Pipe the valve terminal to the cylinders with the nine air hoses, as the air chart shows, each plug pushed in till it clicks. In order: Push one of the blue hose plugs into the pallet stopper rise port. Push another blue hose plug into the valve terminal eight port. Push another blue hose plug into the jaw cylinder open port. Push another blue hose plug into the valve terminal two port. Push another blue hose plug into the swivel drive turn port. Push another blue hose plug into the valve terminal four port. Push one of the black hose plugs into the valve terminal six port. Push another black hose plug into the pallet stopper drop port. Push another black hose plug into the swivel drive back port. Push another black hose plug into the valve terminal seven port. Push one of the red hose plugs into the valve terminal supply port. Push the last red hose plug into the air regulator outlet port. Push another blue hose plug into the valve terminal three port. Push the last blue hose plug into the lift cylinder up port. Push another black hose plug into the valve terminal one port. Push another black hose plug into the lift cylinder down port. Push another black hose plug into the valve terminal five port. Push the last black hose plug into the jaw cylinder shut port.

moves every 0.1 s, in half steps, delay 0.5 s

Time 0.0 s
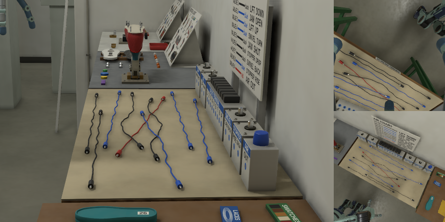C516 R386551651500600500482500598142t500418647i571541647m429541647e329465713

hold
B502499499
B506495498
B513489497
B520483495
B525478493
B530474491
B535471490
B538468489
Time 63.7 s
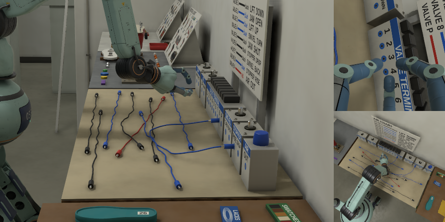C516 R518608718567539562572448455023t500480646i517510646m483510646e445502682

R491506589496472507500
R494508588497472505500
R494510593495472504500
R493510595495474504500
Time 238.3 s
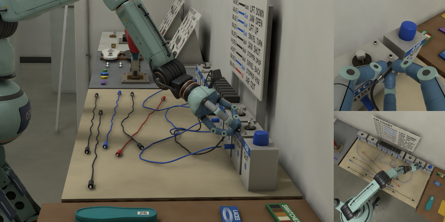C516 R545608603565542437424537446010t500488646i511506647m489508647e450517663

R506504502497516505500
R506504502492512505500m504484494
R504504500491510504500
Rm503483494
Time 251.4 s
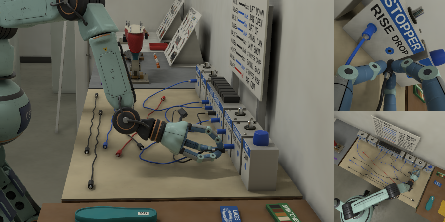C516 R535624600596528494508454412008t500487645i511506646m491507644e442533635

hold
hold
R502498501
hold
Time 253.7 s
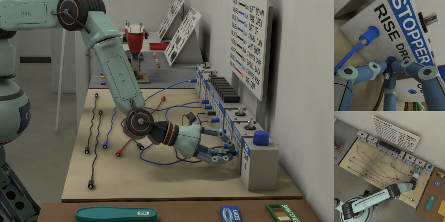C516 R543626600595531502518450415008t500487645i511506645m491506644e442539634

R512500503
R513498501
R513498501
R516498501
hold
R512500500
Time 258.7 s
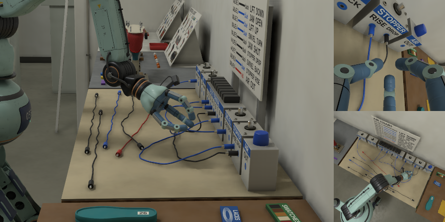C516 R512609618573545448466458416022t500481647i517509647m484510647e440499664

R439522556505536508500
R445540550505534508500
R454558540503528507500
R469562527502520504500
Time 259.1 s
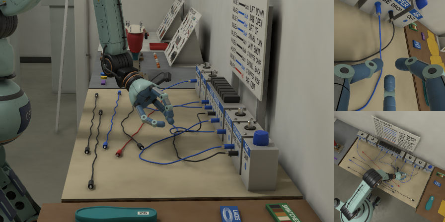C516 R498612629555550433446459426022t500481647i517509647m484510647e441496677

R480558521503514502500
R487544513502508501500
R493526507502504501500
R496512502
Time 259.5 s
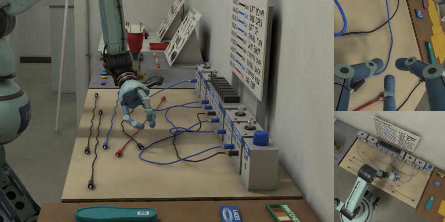C516 R485620639535554424432458439022t500481647i517509647m484510647e445501688

hold
hold
hold
R502502501
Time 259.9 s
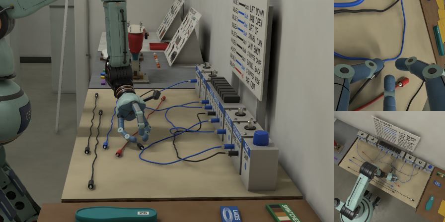C516 R482629642529556422429458444022t500481647i517509647m484510647e449508691

R502506501
R502510501
R502508501
R502508501
R502508501
R500508500
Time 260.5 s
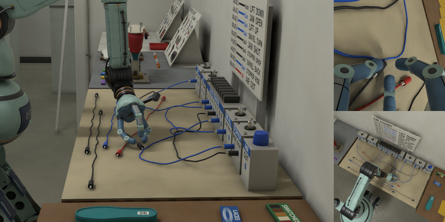C516 R481630643529556422429458444022t500481647i517509647m484510647e449509691

R501506498
R501504498
hold
hold
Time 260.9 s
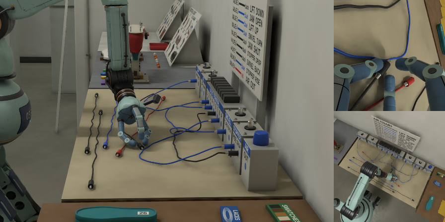C516 R482632643529556422429458444022t500481647i517509647m484510647e451512691

R500504500t500502499i497499499m503498499
Rt500504499i494497498m505497498
R498504499t500504499m505497498
hold
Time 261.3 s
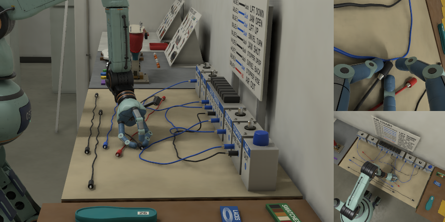C516 R482633643529556422429459444022t500481647i517509647m484510647e451512691

hold
Rm503497499
Rt500502499i498499499
Rm504496498
hold
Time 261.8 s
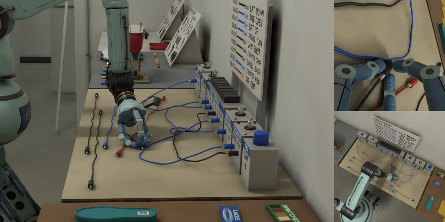C516 R482634643529556422429459444014t500485645i512507645m487508646e451513691

Rt500501500i500500501m502497499
R500500500
R500492500i501500500
R503482499t500502500
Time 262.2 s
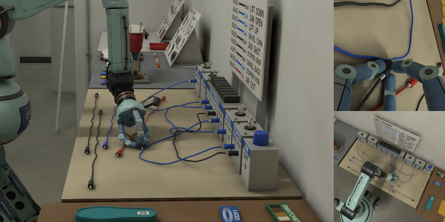C516 R482634643529556422429459444012t500485645i510506644m488508646e451513691

R503466499500502500500
R504452498499502497500
R516442493501504491500
R529436488502506485500
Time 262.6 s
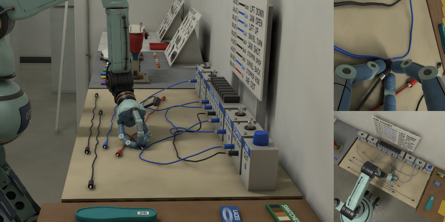C516 R482633643529556422429458444012t500484646i510506645m487508646e451512691

R539436482503508481500
R545440481503508476500
R550446484503508476500
R554450489503508476500
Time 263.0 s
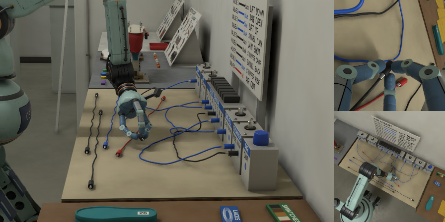C516 R483625642529556422427460444012t500485646i511506644m487508646e448507691

R562456492503508476500
R566462492502508478500
R567470495504508479500
R568476498502508478500
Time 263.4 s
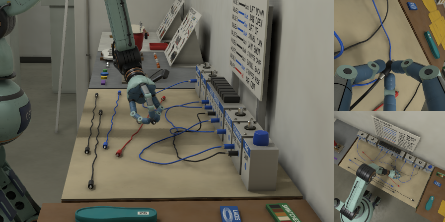C516 R492612639533553422419473448012t500485646i511506644m487508646e442498688

R570484501503508476500
R575492505504508474500
R577498506504508474500
R576502510503508473500
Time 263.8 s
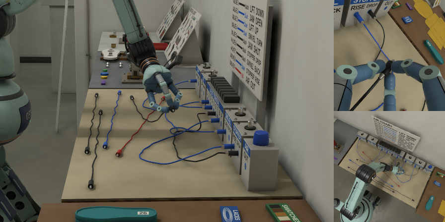C516 R508602636537549421412491454012t500485646i511506644m487508646e441496687

R573510515504508472500t500503498i499500500m502496498
R569520518504508472500t500504498i498499500m503496498
R555530514502506478500m503495498
R541534509502504485500
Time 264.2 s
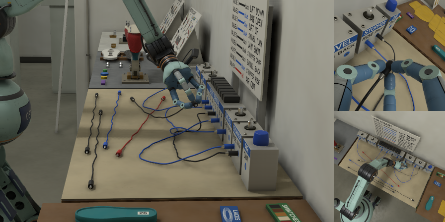C516 R522599637539545419409507460012t500485646i511506644m487508646e444501688

R527528505
R515518502t500503499m503496499
R506510502499498497500i501501500m502496499
hold
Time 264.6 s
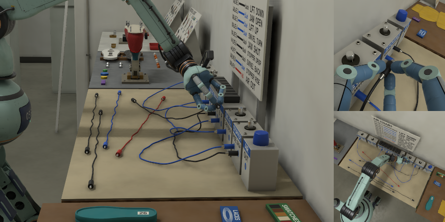C516 R537602640542539418409526466011t500485646i510505644m488508646e451513690

hold
hold
R501500503
R501500506
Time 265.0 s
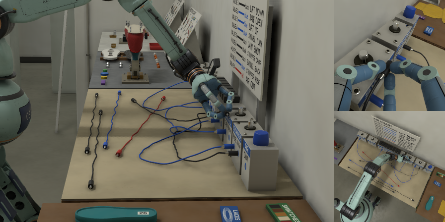C516 R543608641543537417411531468010t500485646i509505644m487508647e455523691

R500500507
R500500507t500502499m502497498
R502502504t500501500m501499500
R504504500t500499500m499500500
R506504499
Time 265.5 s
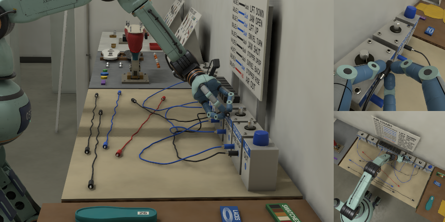C516 R543608641543537418411531467011t500485646i510506644m487508647e455523691

R506506499m499499500
R506506499t500501500
R503504499
hold
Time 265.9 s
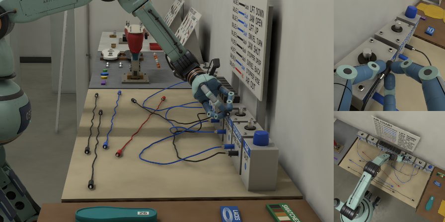C516 R543608642543537418411531467011t500485646i510506644m487508646e455523691

Rt500499500i503502502m501499500
R502502501t500502499i500500501m504498498
hold
Ri498499499
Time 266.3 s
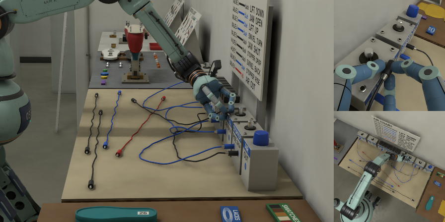C516 R544609642543537417411531468013t500484646i511506645m486508647e456525691

hold
Rm502498499
hold
hold
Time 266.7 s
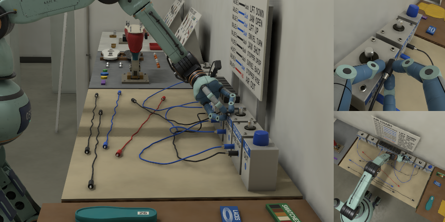C516 R544609642543537418411531467014t500484646i512507646m487508647e456525691

Rt500505498i494497497m506496497
Rt500509496i489494494m511493494
Rt500511495i486493492m514492492
Rm513492492
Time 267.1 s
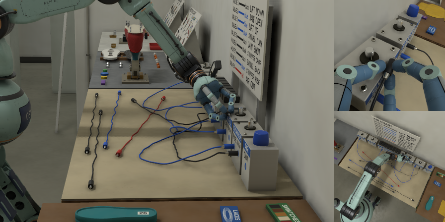C516 R544609642543537418411531467013t500485646i512507646m488508646e456525691

hold
hold
hold
hold
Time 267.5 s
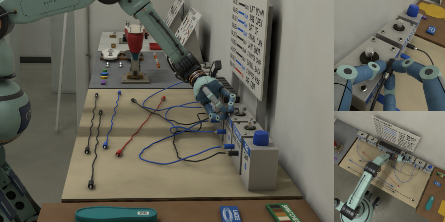C516 R544609642543537418411531467011t500486646i512506645m489507646e456525691

R500502500
hold
R500502500502500501500t500510495i485492492m513491492
Rt500512493i483491490m515490490
Rt500514493i481491489m516489489
Rt500518489i476488483m521486484
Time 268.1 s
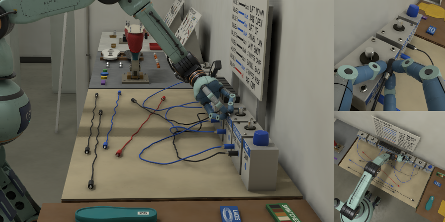C516 R544609642543537417411531467010t500487645i512506645m490507645e456525691

Rt500519489i475487482m522485483
R500500500
R498500499
R497496501
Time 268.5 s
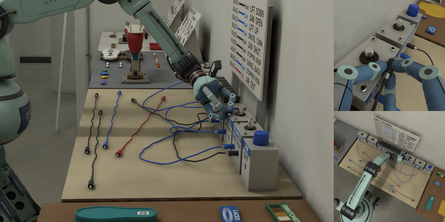C516 R544609642543537418411531468009t500487645i512506645m490507645e456525691

R494494501
R493492500499498502500t500513493i482491488m516488489
R489494498497496501500i483491489m515489490
R483494494494492501500
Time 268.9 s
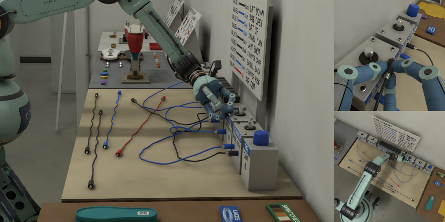C516 R544609642543537418411531468009t500487645i511506645m490507645e456525691

R474488488490484505500
R470488484487478506500
R470492484486476508500
R472498485482472510500
